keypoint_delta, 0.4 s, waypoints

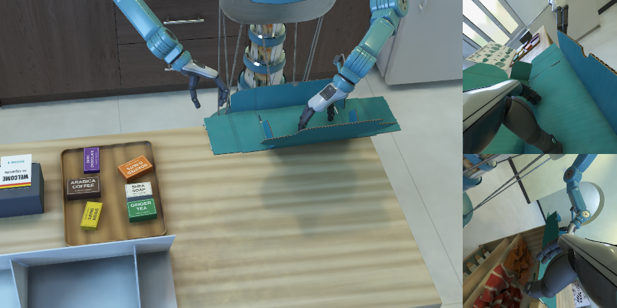R 3 1401 1515, 17 88 -44, 98 -15 9, 52, tips 15 13 124, 21 80 125, 4 80 125. L 313 1406 1447, -1 100 -2, 84 2 54, 88, tips 15 6 124, 21 -98 126, 4 -97 125. Base. Camera 2222, 4 73 68, 100 -5 0

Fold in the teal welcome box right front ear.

R535505493507494485514490495t500500500i500500500m500500500 L502512501498498502506502506t500498501i500501500m499499501
